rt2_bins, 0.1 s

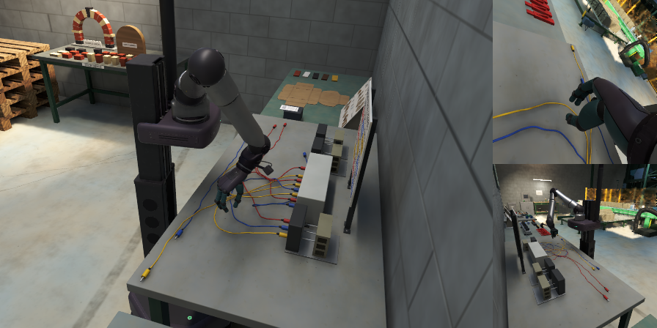R 255 -226 95, 0 0 -100, -78 -63 0, 25, tips 15 27 124, 24 67 125, 6 67 125, -10 40 66, -22 39 59. Base. Camera 400 -1215 855, -9 86 -51, 99 13 5

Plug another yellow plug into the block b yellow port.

0 114 111 128 128 128 110 189 128 128 128 128 128 128 128 128 128 128 128 128 128 128 128 128 128 128
